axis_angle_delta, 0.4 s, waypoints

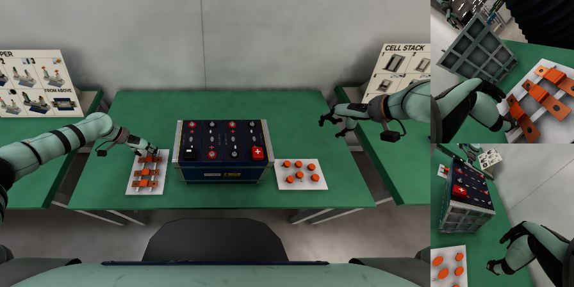R 410 -344 283, 0 0 -100, 76 65 0, 26, tips 13 13 104, 13 66 105, 5 37 62. L 444 284 66, 0 0 -100, -2 100 0, 43, tips 12 -12 104, 18 -67 105, 3 -67 105. Base. Head 0 54. Camera 90 -1 702, 54 0 -84, 0 -100 0

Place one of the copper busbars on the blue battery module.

right position: 0.0 0.0 0.0; gripper: 2.7; thumb: 0.0 -0.1 0.0; index: 0.0 0.0 0.0; middle: 0.0 0.0 0.1
left position: -0.1 0.0 -3.6; rotation: 0.31 -0.88 0.35 0.2; gripper: 4.3; thumb: 0.0 0.0 0.0; index: 0.0 -0.1 0.0; middle: 0.0 0.1 -0.1
base: 0.0 0.0 0.0
